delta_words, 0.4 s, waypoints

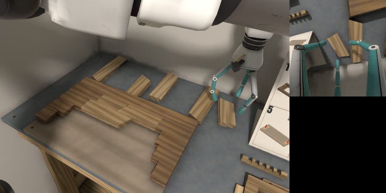R 304 484 554, -1 100 0, -29 0 96, 87, tips 0 -50 199, 44 25 199, -43 25 199. Base. Camera 563, 2 65 76, 100 -3 0

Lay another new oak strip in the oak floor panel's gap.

R right 16 down 7 tipright 1 open 1t500500500i500500500m500500500 B500500500
